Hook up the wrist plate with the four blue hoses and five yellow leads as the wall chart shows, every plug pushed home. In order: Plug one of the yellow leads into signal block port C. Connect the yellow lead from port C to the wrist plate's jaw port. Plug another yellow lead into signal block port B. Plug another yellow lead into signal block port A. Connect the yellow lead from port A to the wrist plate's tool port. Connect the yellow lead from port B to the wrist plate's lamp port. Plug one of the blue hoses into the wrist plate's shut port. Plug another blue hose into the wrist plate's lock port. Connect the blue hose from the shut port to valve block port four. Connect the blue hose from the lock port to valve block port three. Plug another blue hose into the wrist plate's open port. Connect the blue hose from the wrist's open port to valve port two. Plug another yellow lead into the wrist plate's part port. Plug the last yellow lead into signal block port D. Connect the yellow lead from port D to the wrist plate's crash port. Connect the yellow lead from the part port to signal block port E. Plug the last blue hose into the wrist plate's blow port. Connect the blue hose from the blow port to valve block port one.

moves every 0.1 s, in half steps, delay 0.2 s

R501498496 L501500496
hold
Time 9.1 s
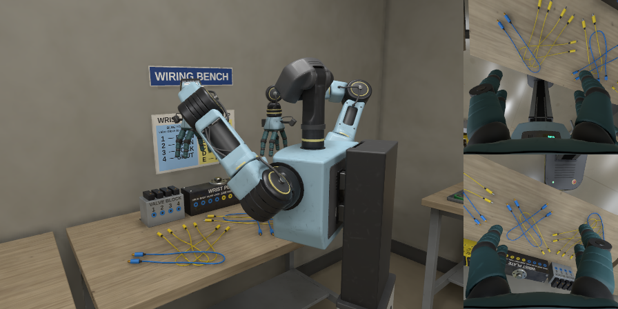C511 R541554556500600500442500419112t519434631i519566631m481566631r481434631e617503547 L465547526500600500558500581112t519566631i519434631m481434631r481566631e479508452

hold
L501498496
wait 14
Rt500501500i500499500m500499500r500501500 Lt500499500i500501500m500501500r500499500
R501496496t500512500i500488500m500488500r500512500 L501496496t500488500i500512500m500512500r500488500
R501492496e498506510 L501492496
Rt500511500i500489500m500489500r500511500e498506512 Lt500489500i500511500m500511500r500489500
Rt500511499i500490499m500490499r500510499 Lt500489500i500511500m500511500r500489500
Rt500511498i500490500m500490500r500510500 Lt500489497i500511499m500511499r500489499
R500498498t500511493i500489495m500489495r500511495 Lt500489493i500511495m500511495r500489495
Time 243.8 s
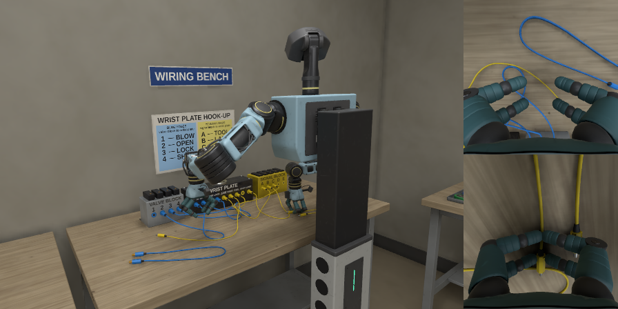C511 R575643608507600502524500403000t519495611i519509611m481513608r481487608e645575615 L466613534504600493415500447034t519525610i519475610m481475609r481525609e486546465

Rt500508492i500487490m500489494r500510494
Rt500511491i500485487m500487491r500513491
Rt500510491
hold
hold
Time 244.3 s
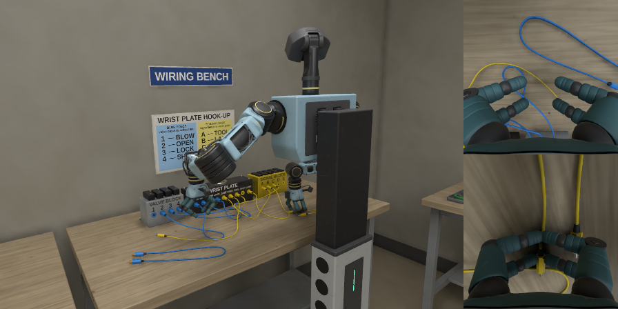C511 R575643608508600502524500403000t519496610i519507610m481511607r481488607e645575615 L466613534504600493415500447034t519525610i519475610m481475609r481525609e486546465

R502480498
R502454500
R502418509500506500500
R506396522500514500500
R511400551500534498500
R516420578500552498500
R518452601500566498500
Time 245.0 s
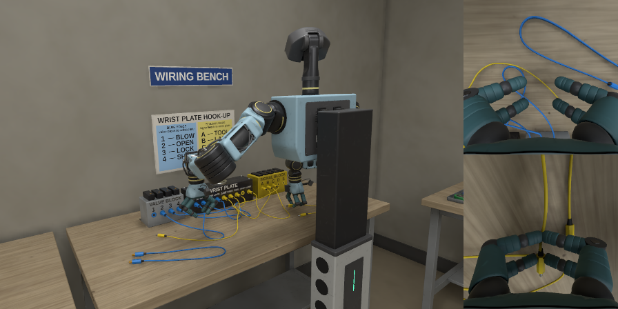C511 R575633609507600502522500402000t519496610i519507610m481511607r481488607e646573617 L466613534504600493415500447034t519525610i519475610m481475609r481525609e486546465

R518474611500574498500
R519490617500578498500
R518496619500580498500
R516498619500580498500
R514498619500578498500
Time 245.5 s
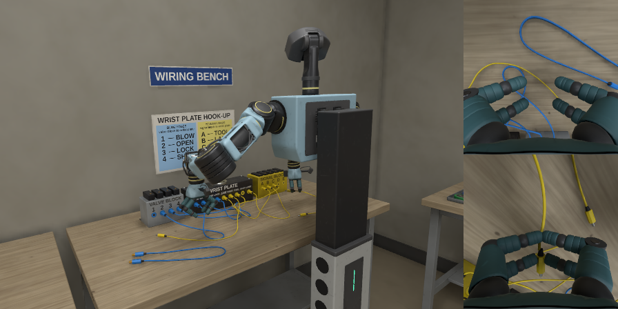C511 R578623628509600498479500402000t519496610i519507610m481511607r481488607e649569621 L466613534504600493415500447034t519525610i519475610m481475609r481525609e486546465

R510500620500578500500
R506508621502574500500
R496526617502562500500
R484544607502546500500
R473546589
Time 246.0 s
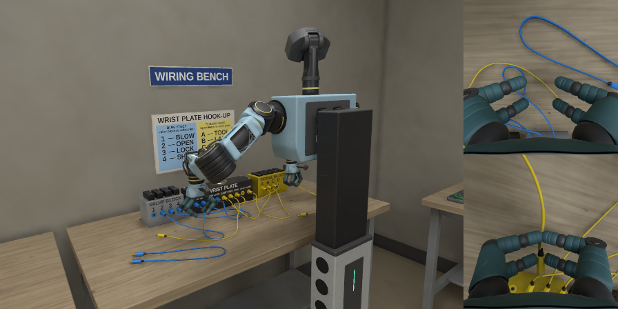C511 R580623652507599493432499427000t519496610i519507610m481511607r481488607e645569624 L466613534504600493415500447034t519525610i519475610m481475609r481525609e486546465

R469536567502512498500
R476520542
hold
R497502507504500501500
hold
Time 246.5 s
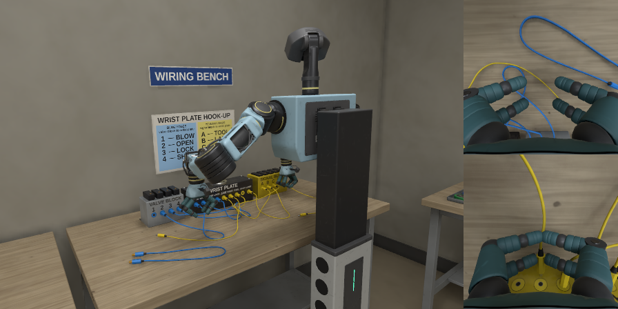C511 R575630669506599490418500443000t519496610i519507610m481511607r481488607e633570629 L466613534504600493415500447034t519525610i519475610m481475609r481525609e487546465

hold
hold
R494500509
R488502518
R486502522
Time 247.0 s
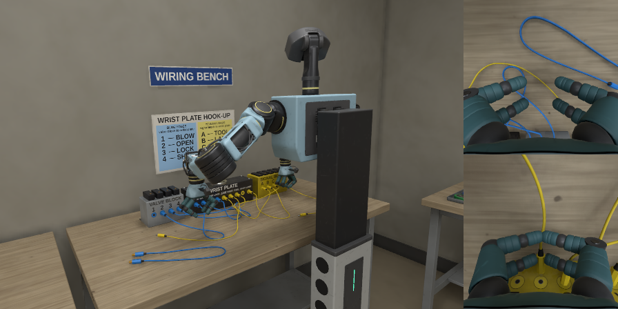C511 R574631670506599492418500443000t519496610i519507610m481511607r481488607e632570629 L466613534504600493415500447034t519525610i519475610m481475609r481525609e487546465

R486500520
R488498518502502500500
R489498516
R488498518
R488500520
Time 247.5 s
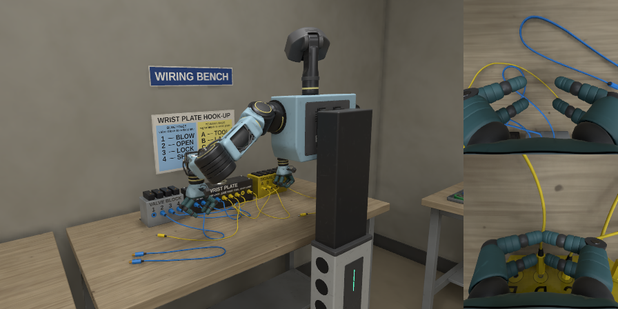C511 R572631674506599492418500443000t519496610i519507610m481511607r481488607e628569630 L466613534504600493415500447034t519525610i519475610m481475609r481525609e487546465

R488498522
R486498522
hold
hold
R497500507
